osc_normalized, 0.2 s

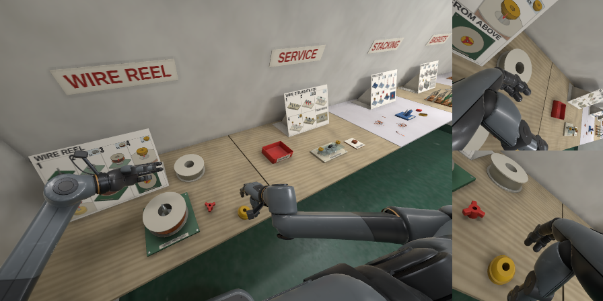R 399 -203 92, -1 0 -100, 100 8 -1, 76, tips 17 0 124, 28 93 124, 6 93 124, -13 40 67. L 542 116 257, -1 -100 0, -71 0 71, 76, tips 16 0 124, 28 -93 125, 6 -93 124, -13 -40 66. Base. Camera 130 -24 656, 71 -21 -67, -28 -96 0

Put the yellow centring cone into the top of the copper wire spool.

[0.008, 0.007, -0.026, 0.000, 0.000, 0.000, -0.58, 0.000, 0.000, 0.000, 0.000, 0.000, 0.000, 0.000, 0.000, 0.000, 0.000, 0.000, 0.000, 0.000, 0.000, 0.000, 0.000, 0.000, 0.000, -0.59, 0.000, 0.000, 0.000, 0.000, 0.000, 0.000, 0.000, 0.000, 0.000, 0.000, 0.000, 0.000, 0.000, 0.000, 0.000]
